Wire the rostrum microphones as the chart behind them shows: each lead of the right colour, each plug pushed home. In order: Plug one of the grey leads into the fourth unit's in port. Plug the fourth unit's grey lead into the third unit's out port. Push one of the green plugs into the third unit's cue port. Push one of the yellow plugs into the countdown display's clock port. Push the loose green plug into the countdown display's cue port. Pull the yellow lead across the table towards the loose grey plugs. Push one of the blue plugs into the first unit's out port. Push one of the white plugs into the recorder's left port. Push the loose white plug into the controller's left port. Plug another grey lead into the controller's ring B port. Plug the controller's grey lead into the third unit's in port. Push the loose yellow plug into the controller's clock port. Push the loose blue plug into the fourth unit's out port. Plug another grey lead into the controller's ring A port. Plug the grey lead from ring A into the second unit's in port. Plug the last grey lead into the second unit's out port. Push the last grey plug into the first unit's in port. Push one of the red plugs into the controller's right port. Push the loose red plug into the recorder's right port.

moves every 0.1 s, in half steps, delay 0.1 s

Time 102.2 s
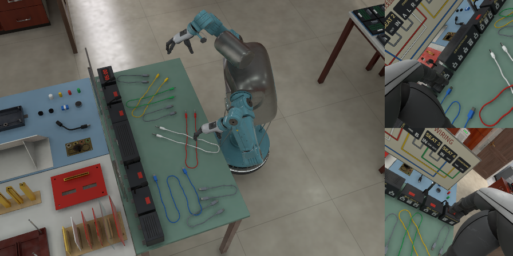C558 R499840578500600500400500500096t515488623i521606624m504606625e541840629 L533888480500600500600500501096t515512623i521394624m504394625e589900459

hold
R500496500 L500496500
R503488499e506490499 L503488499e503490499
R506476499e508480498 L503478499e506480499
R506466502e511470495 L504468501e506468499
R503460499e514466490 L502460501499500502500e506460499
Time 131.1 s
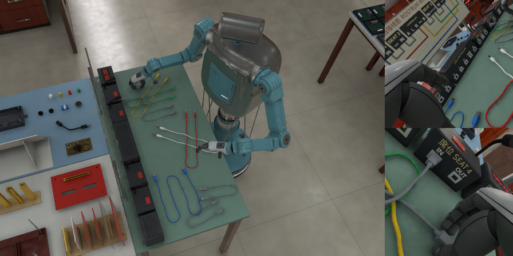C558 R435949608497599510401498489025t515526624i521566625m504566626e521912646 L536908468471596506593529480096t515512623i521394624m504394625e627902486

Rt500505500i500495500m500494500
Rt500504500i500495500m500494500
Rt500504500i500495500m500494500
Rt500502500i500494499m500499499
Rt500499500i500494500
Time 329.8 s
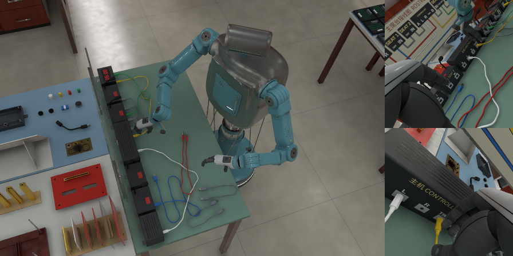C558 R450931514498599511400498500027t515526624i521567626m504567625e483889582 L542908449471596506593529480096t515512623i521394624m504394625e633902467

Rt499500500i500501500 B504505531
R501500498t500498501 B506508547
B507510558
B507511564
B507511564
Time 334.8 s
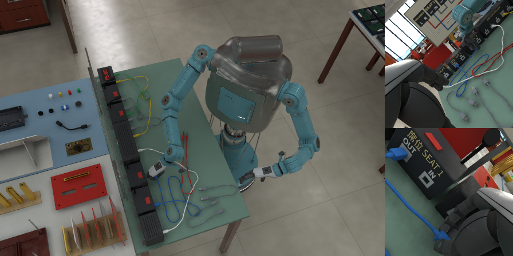C558 R468941453493599508413498451010t515533624i522558625m505558625e484888534 L586908431471596496595530513096t515512623i521394624m504394625e665902479

R514466533499444497500e444494571
R515478539499444497500e449492574
R515486542501444498500
R514494543501444498500
R513496545501444498500
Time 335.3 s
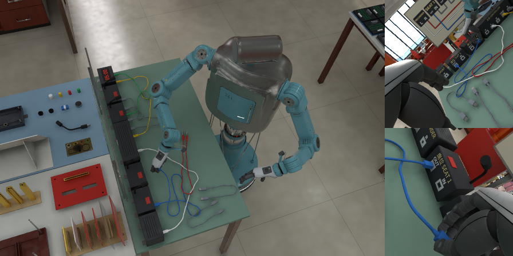C558 R472935463491599505448499414010t515533624i523558625m505558626e471886553 L586908431471596496595530513096t515512623i521394624m504394625e665902479

R515498546501444498500
R513498545501444498500t503525490i497484494m500490495
R513498545501444498500
R513498545501444498500
R515498546502444497500
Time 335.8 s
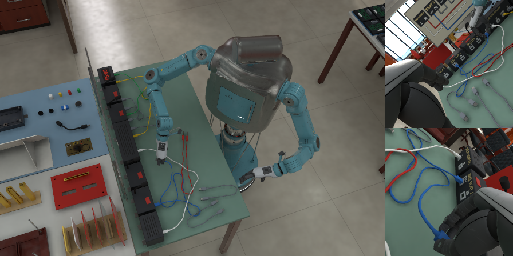C558 R476935475489599500498500400010t516533624i521559626m505558625e463879569 L586908431471596496595530513096t515512623i521394624m504394625e665902479

R513496545502444497500
R513498545501444498500
R512498542501444498500
R514498543501444498500
R513496545501444498500
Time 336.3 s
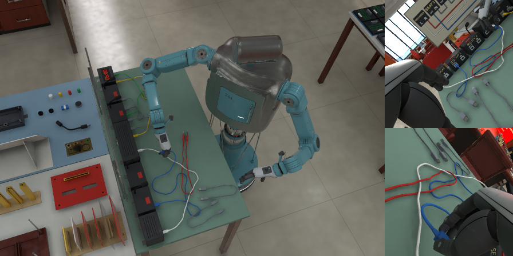C558 R479934487491600497548501412010t516533624i520559626m505558625e459870578 L586908431471596496595530513096t515512623i521394624m504394625e665902479

R512496542501448498500
R506498526501466498500e495486504
hold
hold
hold
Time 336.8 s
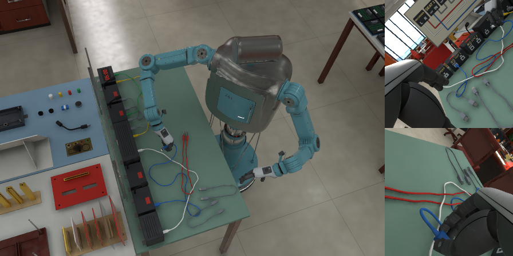C558 R481934493493600495568501427010t516533624i520559626m505558625e458868579 L586908431471596496595529513096t515512623i521394624m504394625e665902479

hold
hold
R500502500
R499502502502500501500
hold
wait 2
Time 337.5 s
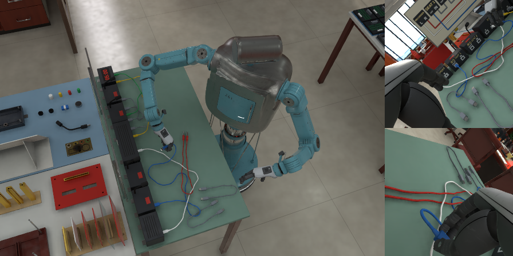C558 R481934493493600496568502427010t516533624i520559626m505558625e458868579 L586908431471596496595529513096t515512623i521394624m504394625e665902479

B498497497
B494489490
B487479480
B481468470
B475459461
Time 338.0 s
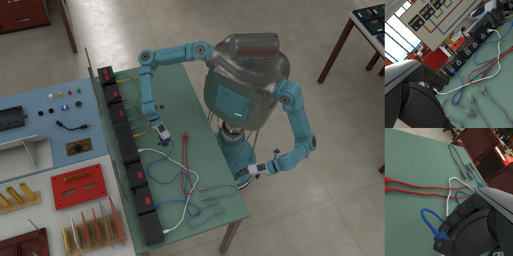C558 R473934508492600496564502423010t516533624i520559626m505558625e456868595 L575908440471596498595530508096t515512623i521394624m504394625e656902484

B471453455
B468450452
B467449450
B468450451
B471453455
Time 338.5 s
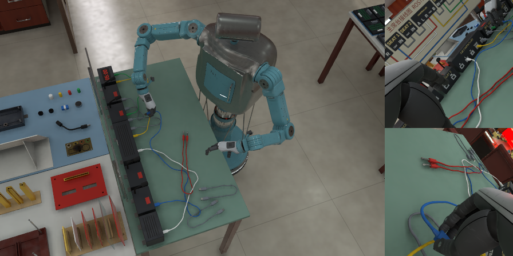C558 R453934560492600497548502412010t516533624i520559626m505558625e453868649 L541908475471596503595529490096t515512623i521394624m504394625e629902502

Rt501525490i500483493 B475459461
B480468469
B486478478
B493488488
hold
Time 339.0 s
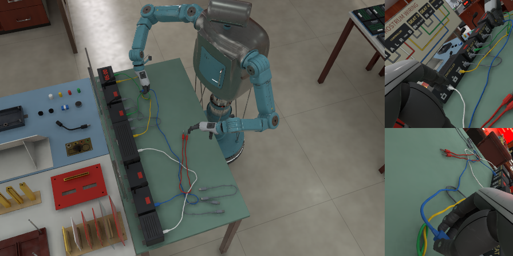C558 R447934592492600498539501408010t516533624i523558626m505558625e456868680 L525907497471596506593529480096t515512623i521394624m504394625e616902515

hold
hold
hold
hold
hold
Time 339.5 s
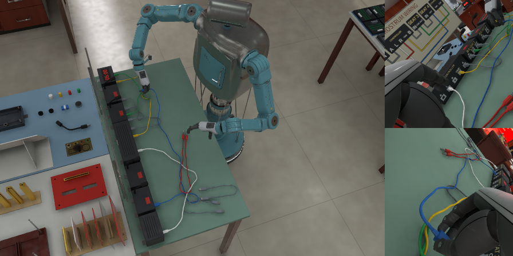C558 R447934591492600498539502408010t516533624i523558626m505558625e456868680 L525908497471596506593529480096t515512623i521394624m504394625e616902515

hold
hold
hold
R473504511
R444508522499500497500
R418512531499502494500
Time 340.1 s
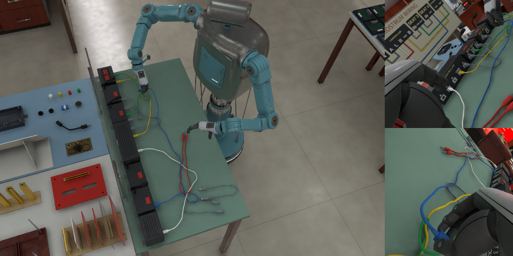C558 R441935593492600498539501408010t516533624i523558626m505558625e456868680 L525908497471596506593529480096t515512623i521394624m504394625e616902515

R406518531499502494500
R406526521
R415534507
R436530498500500500500
R460522495
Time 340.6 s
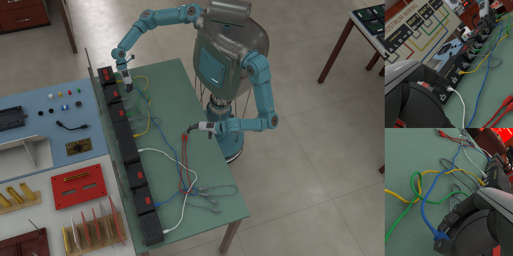C558 R419942597496600497538499408010t516533624i523558626m505558625e454873670 L525908497471596506593529480096t515512623i521394624m504394625e616902515

R481510496
hold
hold
hold
hold
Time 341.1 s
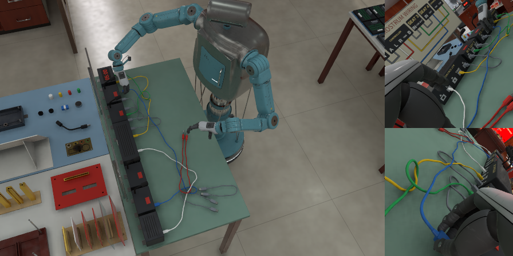C558 R417943597495600498538500407010t516533624i523558626m505558625e454873667 L525908497471596506593529480096t515512623i521394624m504394625e616902515

hold
hold
R498500499t503525490m499490496
hold
R501500498
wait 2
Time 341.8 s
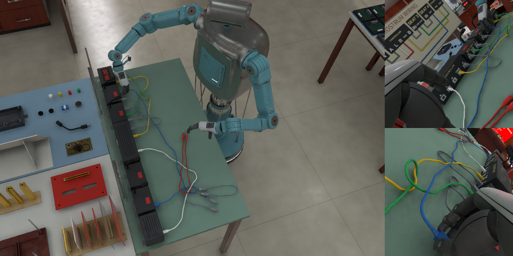C558 R417943596495600498538500407010t516533624i523558626m503558625e454874667 L525908497471596506593529480096t515512623i521394624m504394625e616902515

hold
R496502499496500502500
R491502499493498507500
R491502499494498505500
R492500497
R493500495
